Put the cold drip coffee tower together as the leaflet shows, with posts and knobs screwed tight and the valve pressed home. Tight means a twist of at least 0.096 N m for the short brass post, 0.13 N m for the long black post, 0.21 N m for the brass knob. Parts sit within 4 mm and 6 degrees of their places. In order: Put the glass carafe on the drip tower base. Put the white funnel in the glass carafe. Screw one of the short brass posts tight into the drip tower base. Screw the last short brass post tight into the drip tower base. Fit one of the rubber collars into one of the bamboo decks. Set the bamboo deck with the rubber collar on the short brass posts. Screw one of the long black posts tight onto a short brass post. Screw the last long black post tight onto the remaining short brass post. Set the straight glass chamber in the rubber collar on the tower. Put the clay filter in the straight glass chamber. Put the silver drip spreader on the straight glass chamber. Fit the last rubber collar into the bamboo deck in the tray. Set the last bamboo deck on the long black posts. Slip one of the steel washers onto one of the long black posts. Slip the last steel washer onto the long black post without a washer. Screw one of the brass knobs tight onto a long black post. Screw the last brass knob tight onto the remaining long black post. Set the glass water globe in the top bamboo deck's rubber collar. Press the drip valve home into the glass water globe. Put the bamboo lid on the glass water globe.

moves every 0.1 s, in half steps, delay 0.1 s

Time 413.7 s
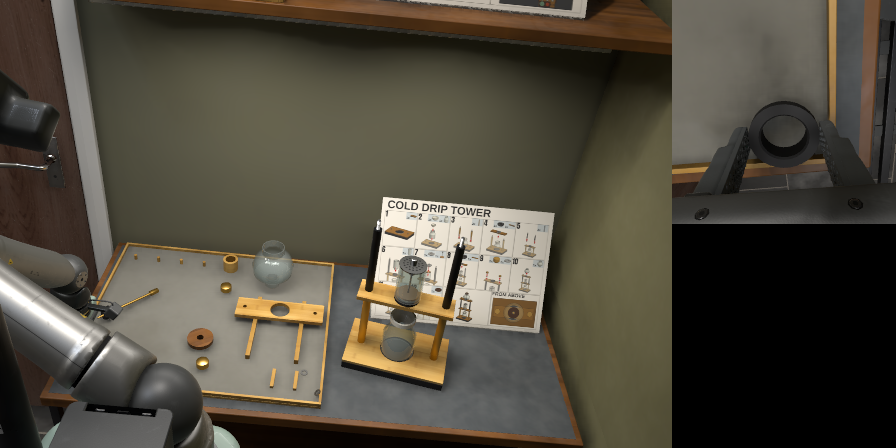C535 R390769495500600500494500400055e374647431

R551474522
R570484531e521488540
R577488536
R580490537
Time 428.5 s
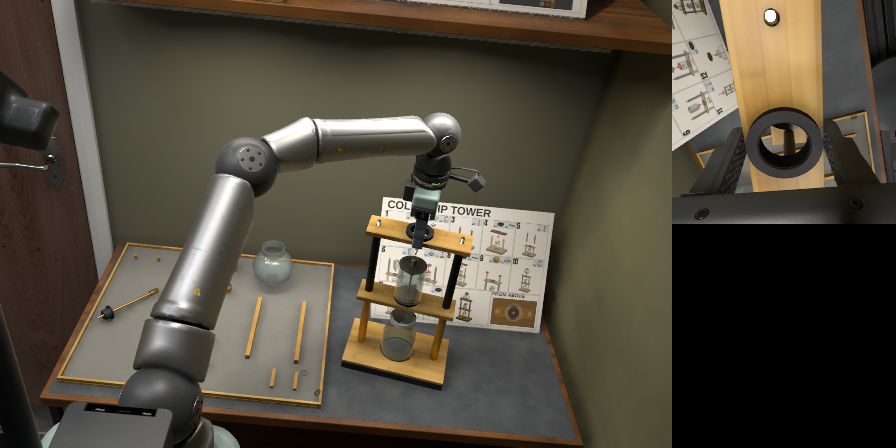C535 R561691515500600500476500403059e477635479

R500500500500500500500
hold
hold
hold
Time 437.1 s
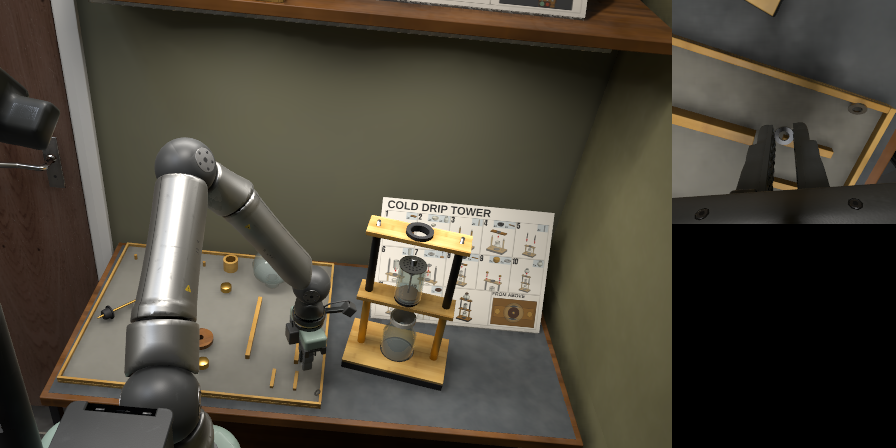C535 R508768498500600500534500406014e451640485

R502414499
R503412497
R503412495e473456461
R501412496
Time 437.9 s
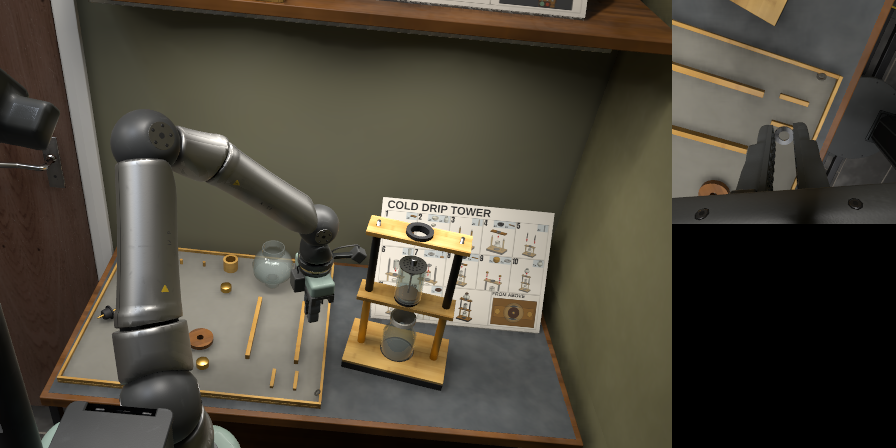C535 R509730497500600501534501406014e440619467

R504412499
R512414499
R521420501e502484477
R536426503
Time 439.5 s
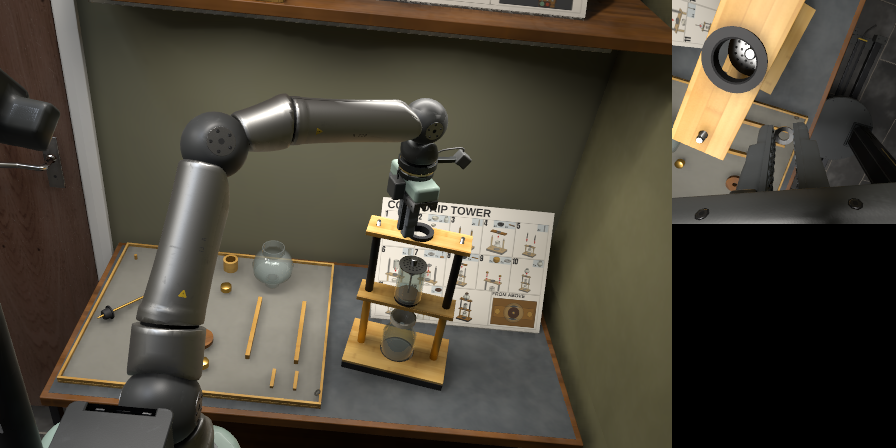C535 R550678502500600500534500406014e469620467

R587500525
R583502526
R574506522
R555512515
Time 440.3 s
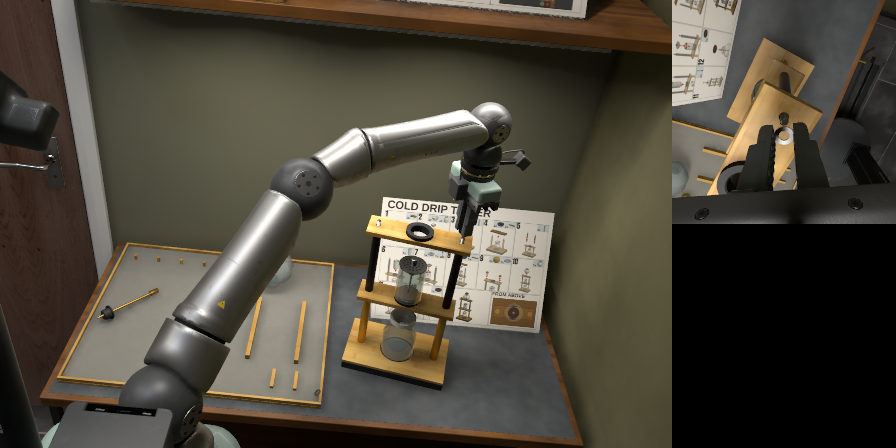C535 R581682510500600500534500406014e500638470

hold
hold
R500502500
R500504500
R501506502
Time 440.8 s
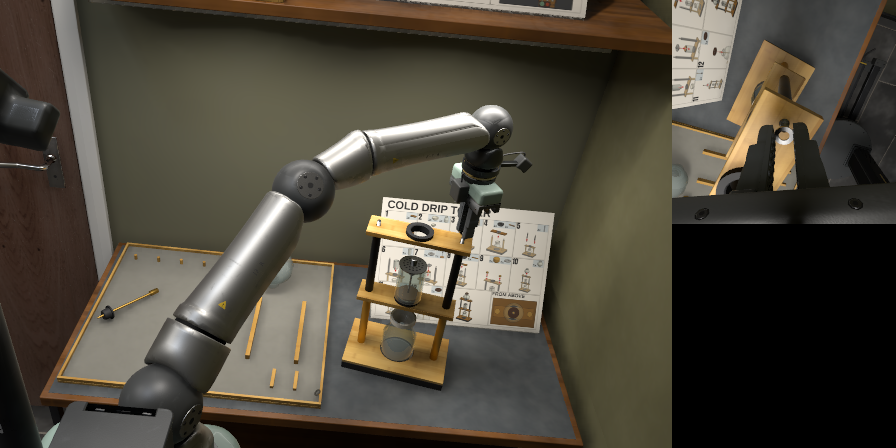C535 R581683510500600500534500406014e501638470

R501508502
R500508500
R500508500
R500508500
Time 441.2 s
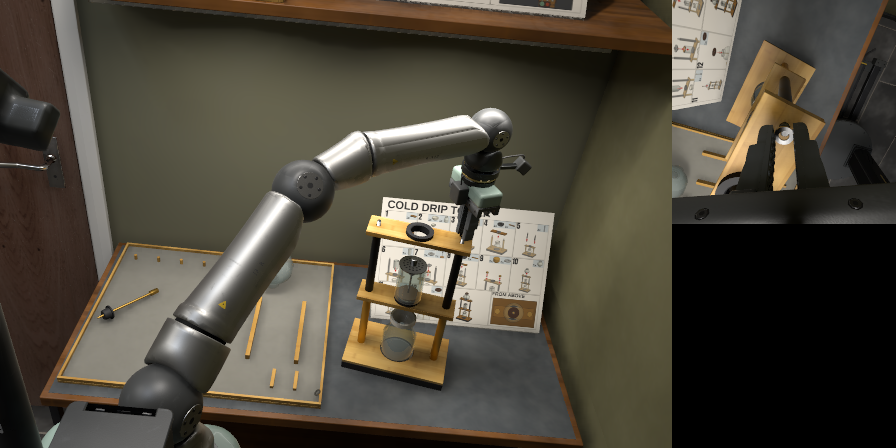C535 R581685510500600500534500406014e500639471

R500508500
R500506500
R500506500
hold
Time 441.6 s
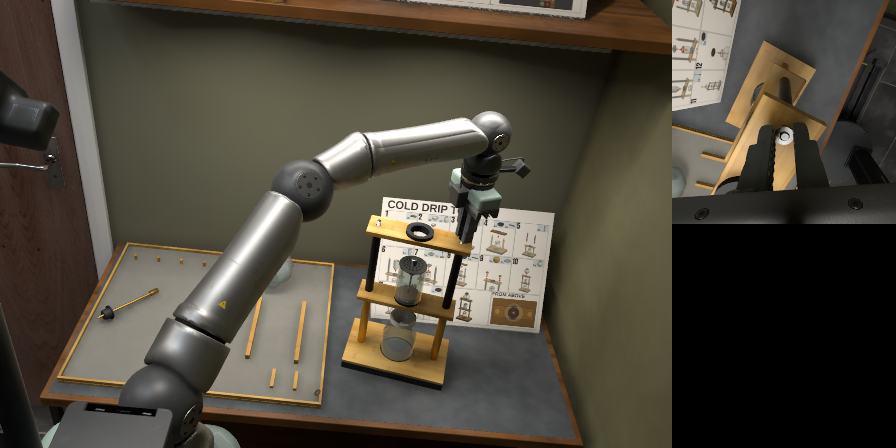C535 R581686510500600500534500406014e500639471

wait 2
R500500500
R500502500
R500506500
R500508500
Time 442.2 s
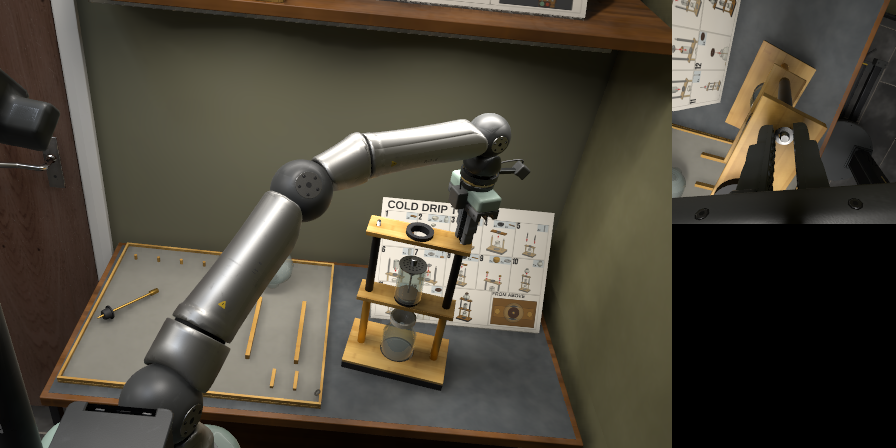C535 R581687510500600500534500406014e500639471

Re498508507
R500504500
hold
hold
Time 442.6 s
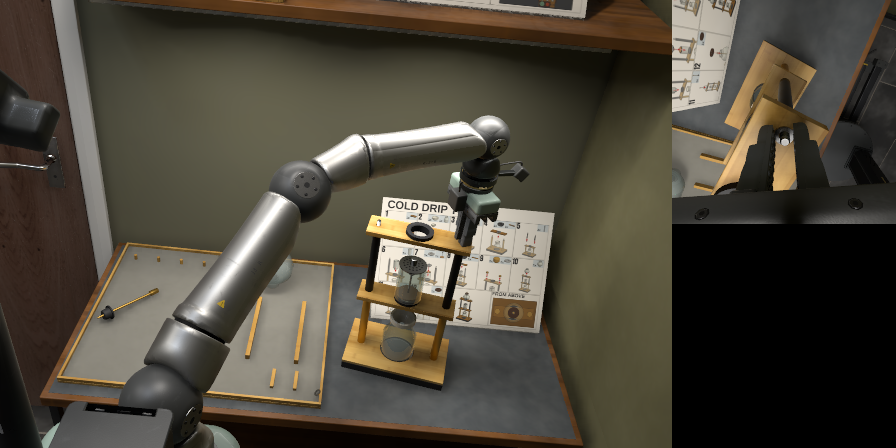C535 R581688510500600500534500406014e499640472

hold
hold
R500502500
hold
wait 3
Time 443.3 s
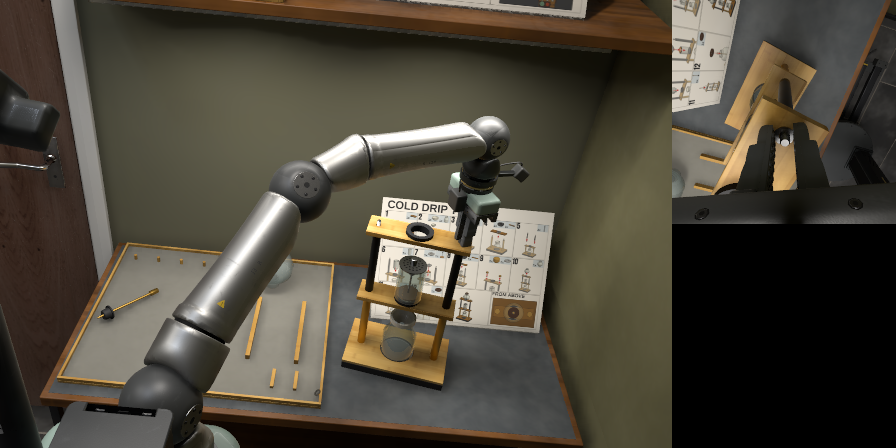C535 R581688510500600500534500406014e499640472

hold
R500502500
hold
hold
R500500500500500500514
R500500500500500500512
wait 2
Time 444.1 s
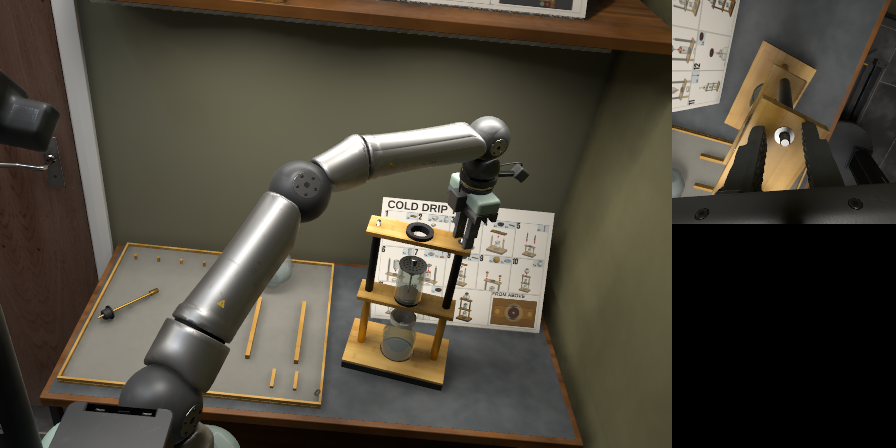C535 R581688510500600500534500406026e499640472

hold
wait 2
R500490500
R499480498
R497470497
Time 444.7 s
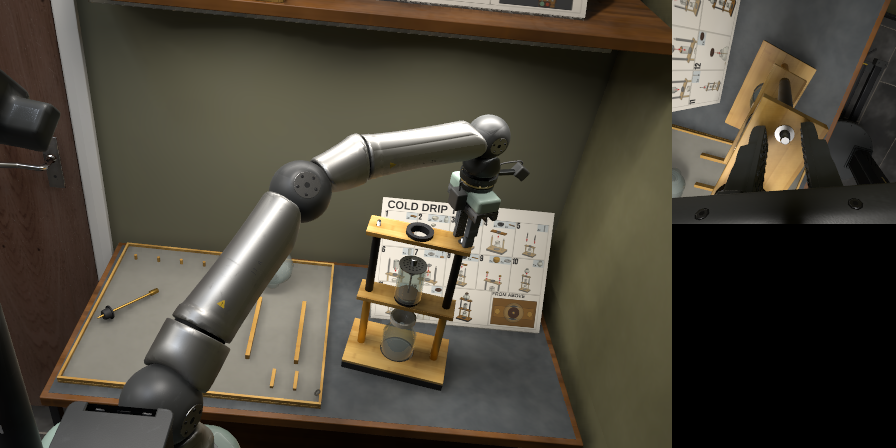C535 R581687510500600500534500406026e500640472

R493464496
R472470487
R450482476
R430492469
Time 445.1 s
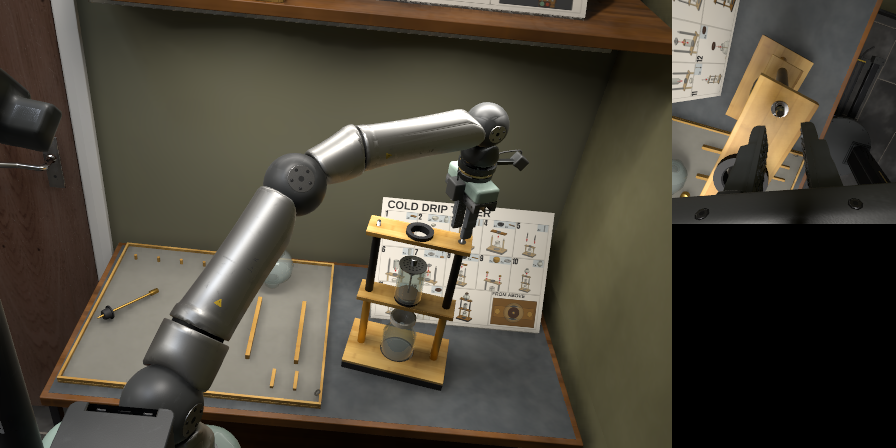C535 R577681508500600500534500406026e497636471

R422498460
R417500458e406446487
R417500460
R420504463
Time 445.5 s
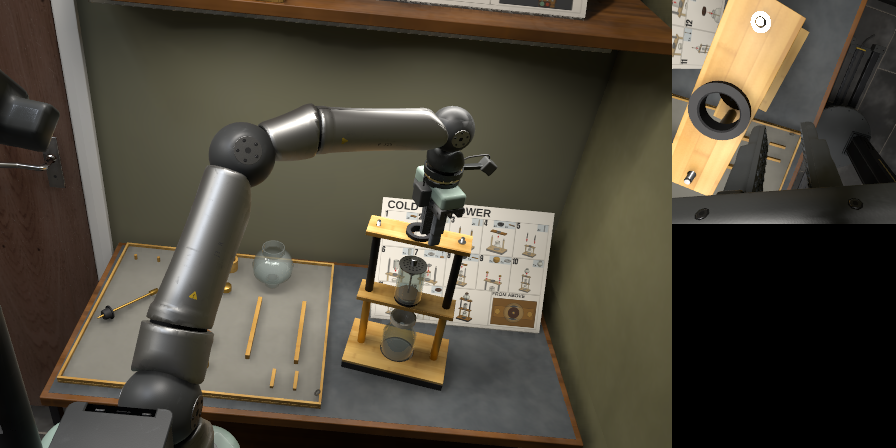C535 R560680500500600501534501406026e477623469

R420510463498502501500
R423524473499506498500e423468473
R426540484500510494500
R427550488500512492500
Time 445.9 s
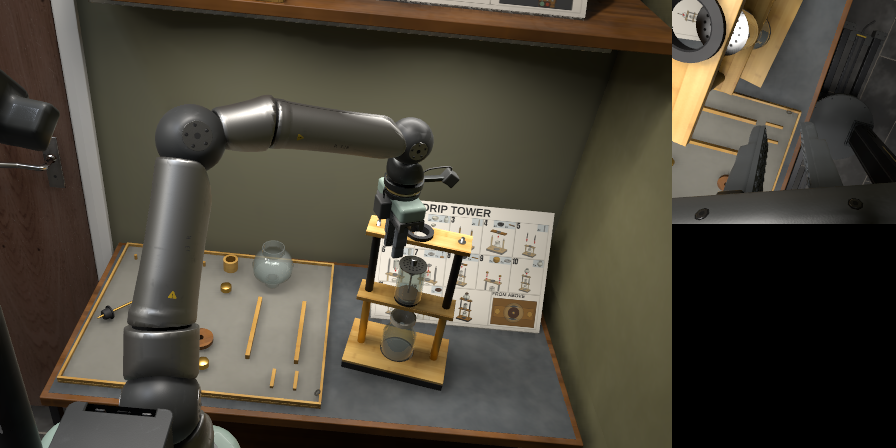C535 R542684493502600501531501405026e459614462

R429552488500514492500
R431554489502514493500e431496483
R429554489502512493500
R429554490500512492500
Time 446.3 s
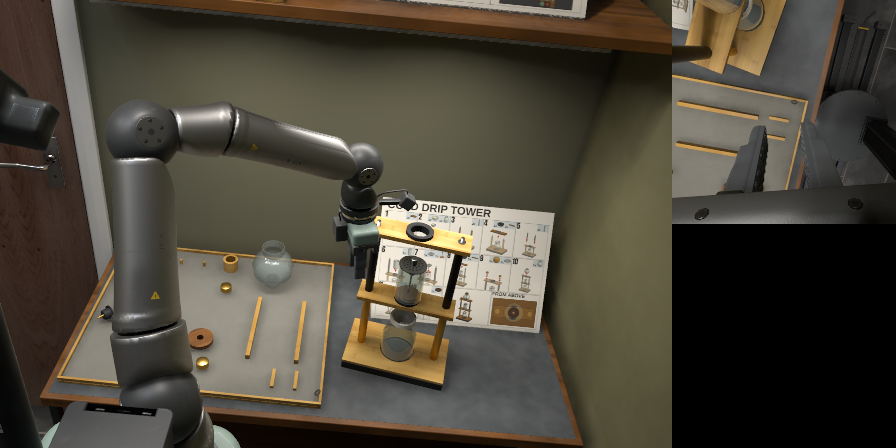C535 R529695491507600502522500402026e443611457

R433556490502512491500
R446564491501512487500
R460570490501510481500e437530510
R473580492500510475500
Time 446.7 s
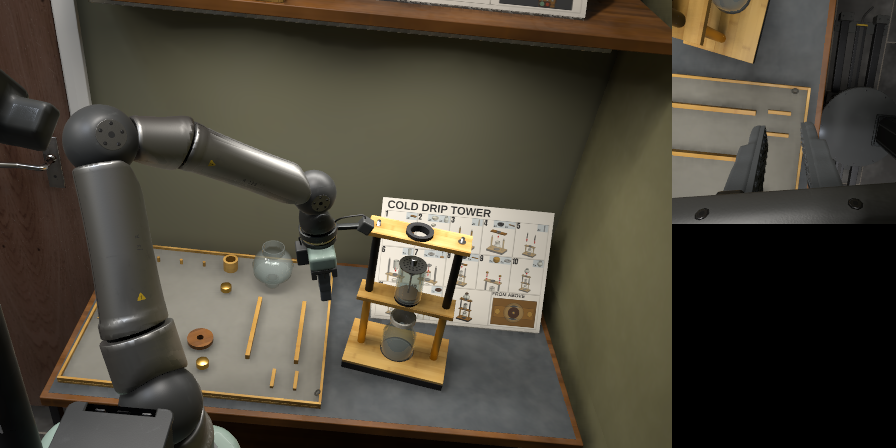C535 R514710488517599502512500401026e429613454

R481584492501510473500
R486586493501510473500
R485584491501510473500
R484584494501510473500
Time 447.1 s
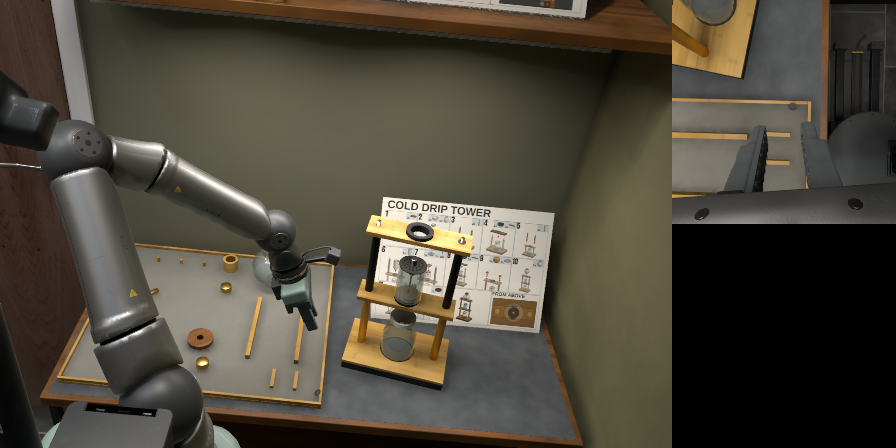C535 R510726486534594501505499400026e417623460

R484584494501510473500e449574536
R486582493501510473500
R490576492502508475500
R498564494502504483500
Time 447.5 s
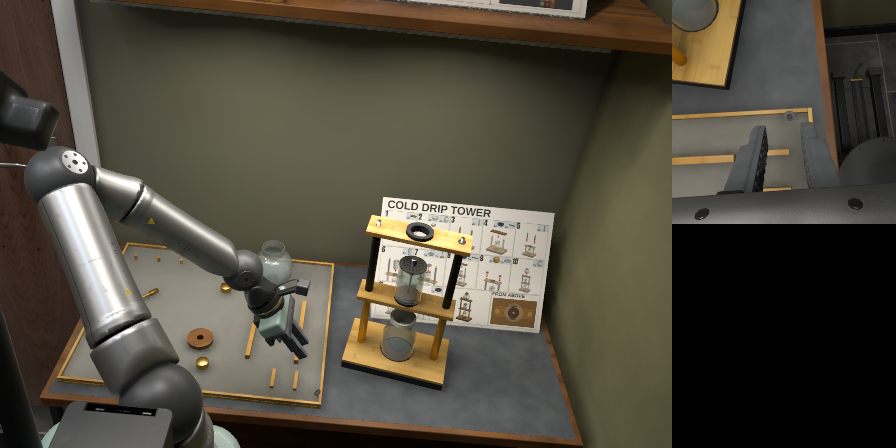C535 R506747485556583497496499400026e406639468

R506552498500502494503
R510544499
R512538499500500500495
R515536500
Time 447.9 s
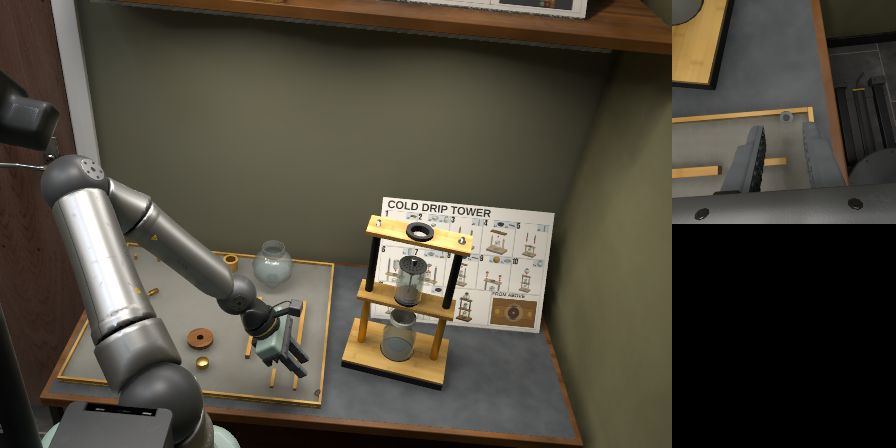C535 R508758484560580496494500400029e409647475

R515536500501500502495
R514536498e598474526
R514534498
R511528501
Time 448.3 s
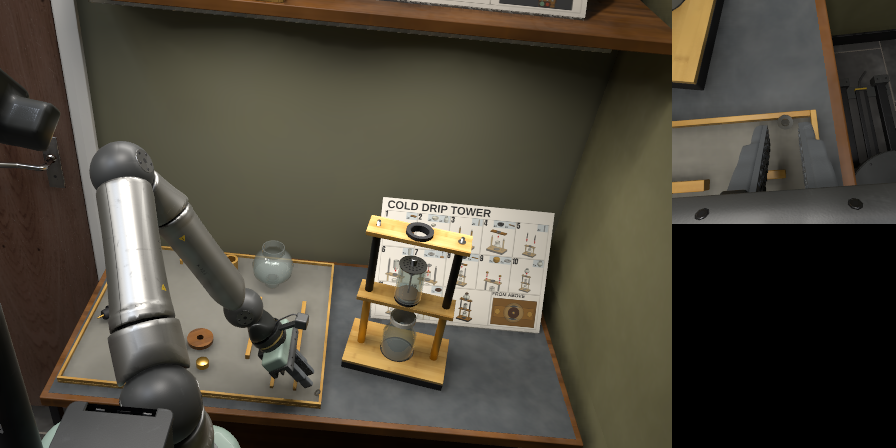C535 R511766484560580496494500400023e426642482

R507520502
hold
hold
R500500500
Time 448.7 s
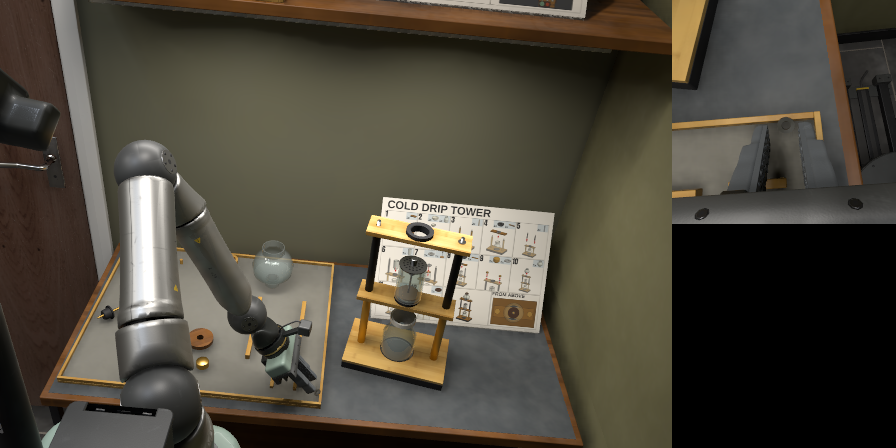C535 R512770484560580497494500400023e435643484

hold
hold
R502502499499500498500
R504504499499500496500
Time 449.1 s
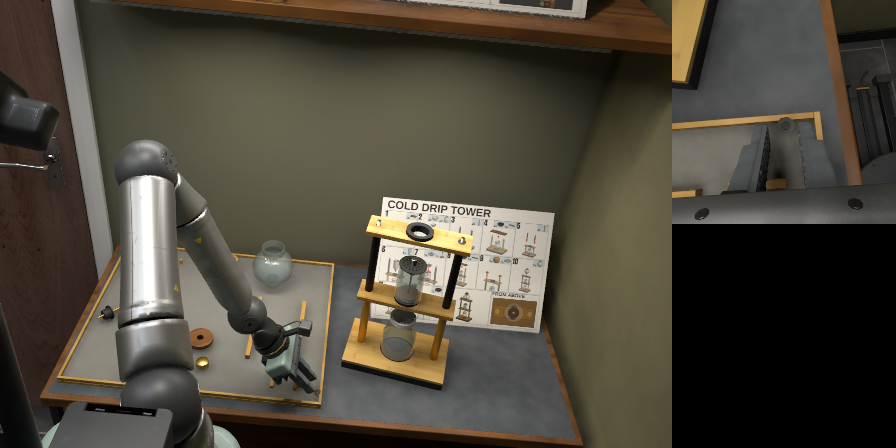C535 R513770484560580497494500400023e435643484

R506508498500498494500
R510510497500498492500
R510512497500500494500
R508510500500500494500
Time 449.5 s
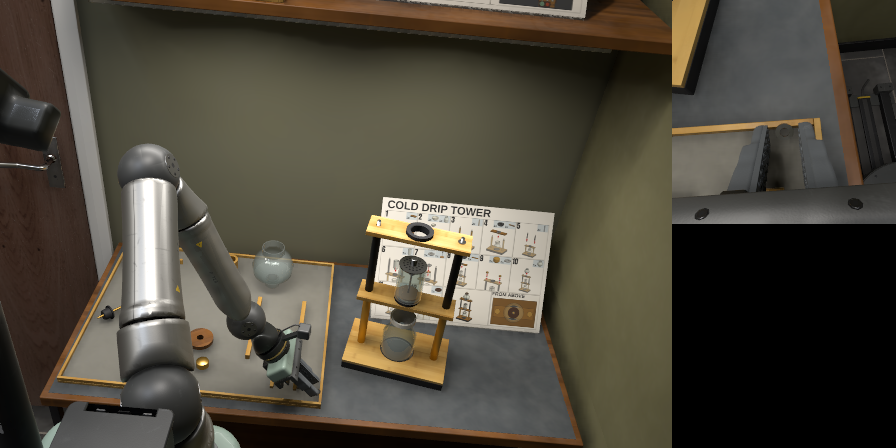C535 R514772483564577497495500400023e436645486

R510510497499500496500
R508512498
R508508498
R506506500
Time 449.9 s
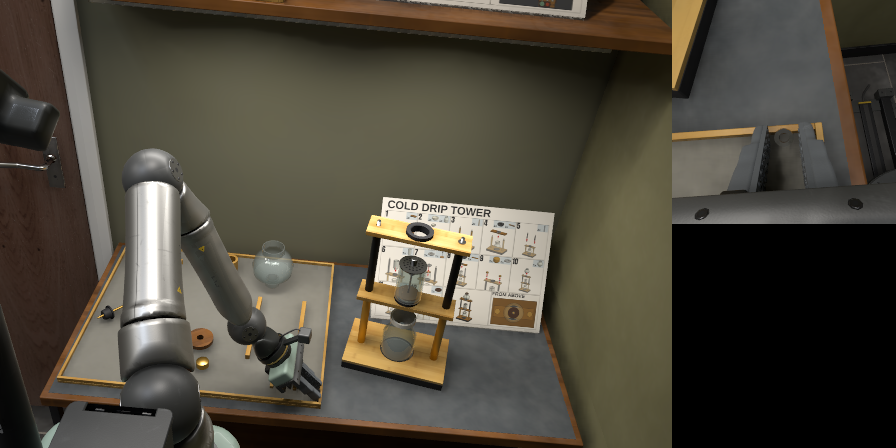C535 R516774483565576497495500400023e437649488

hold
R500502500
hold
hold
R502502501
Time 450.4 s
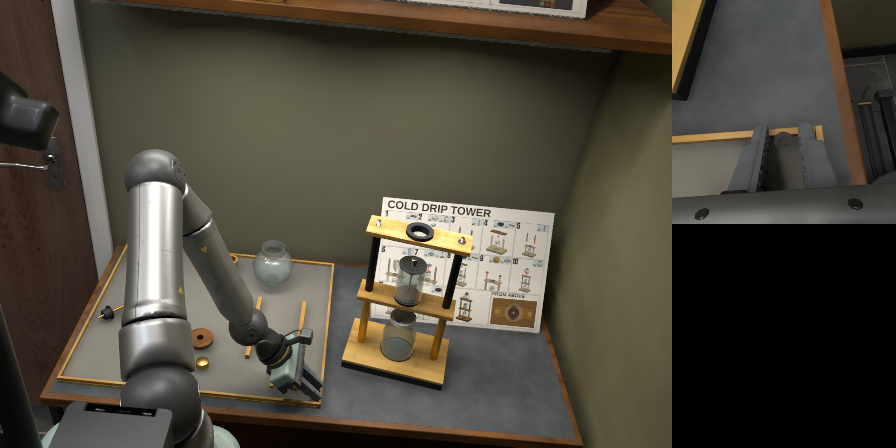C535 R516774483565576497495500400022e438649488

hold
hold
R502504501500500500477
hold
hold
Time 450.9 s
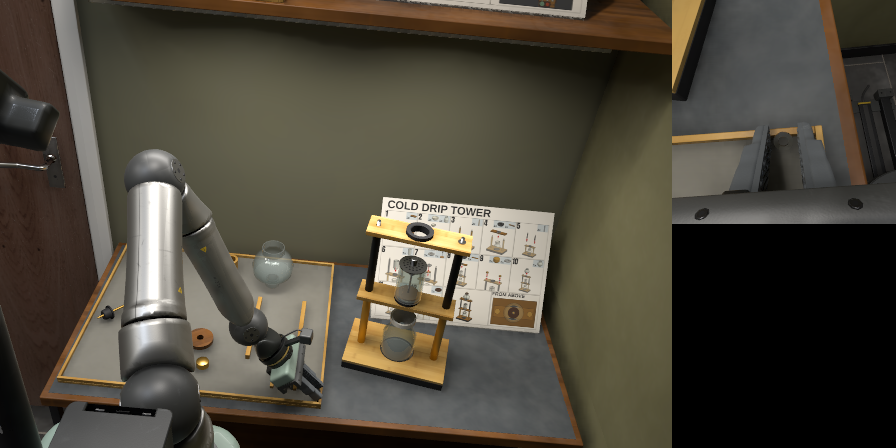C535 R517775483565576496495500400015e438649488

hold
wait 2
R499498502
R494494502
R488488501
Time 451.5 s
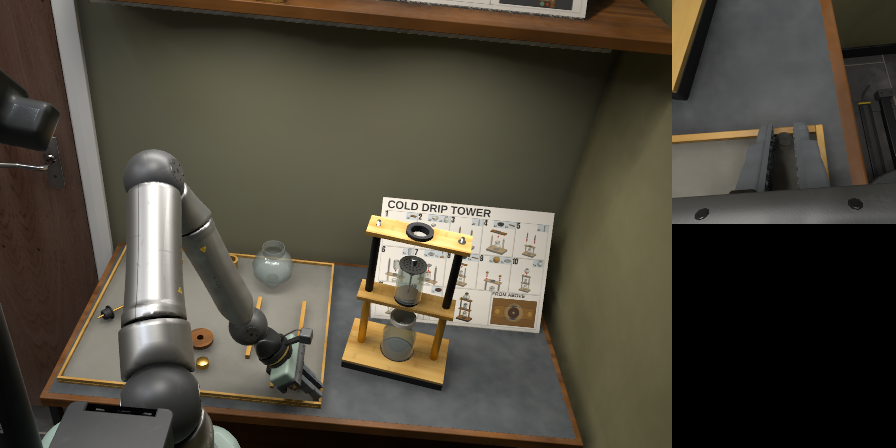C535 R516774483565576496495500400015e437649488

R484480500
R484470502501500504500
R486460504502500508500e480460472
R489444505500500515500
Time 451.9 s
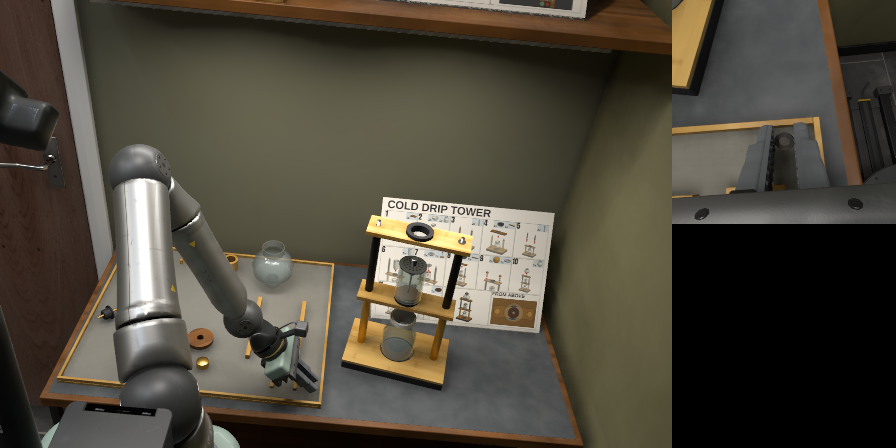C535 R513769484564577497495500400015e432645485

R487426507499500521500e418476455
R487418512502500524500
R487416507500500525500e451470455
R489416505500500525500
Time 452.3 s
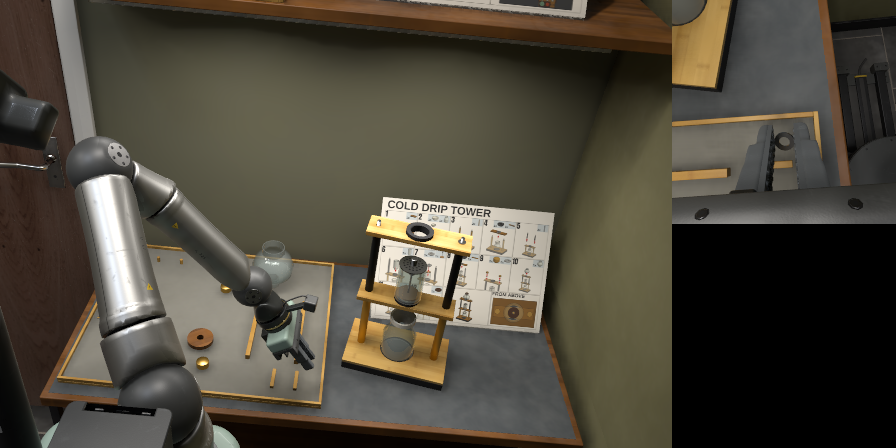C535 R510752486550586498495500400015e420638476

R489416507500502525500
R492416508500502525500e500458461
R495416512502500522500
R502414516501500520500
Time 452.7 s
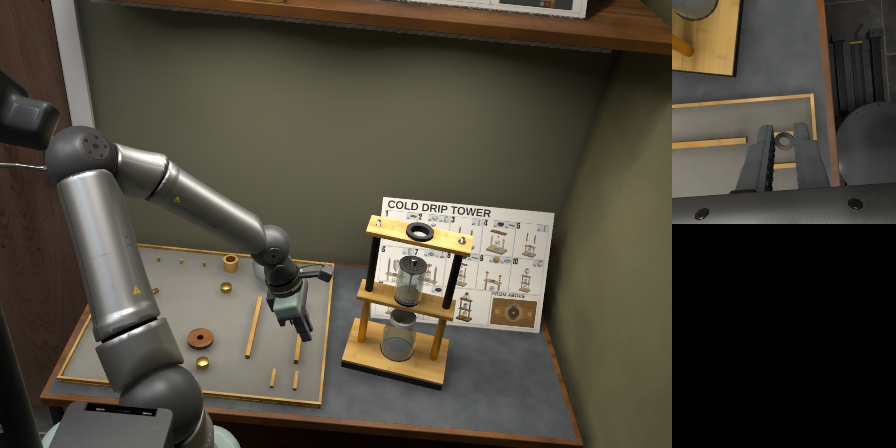C535 R508733487533594499495500400015e417628466

R511414520500500516500
R514416521500500516500e521476484
R514418521500500516500
R516418521500500516500
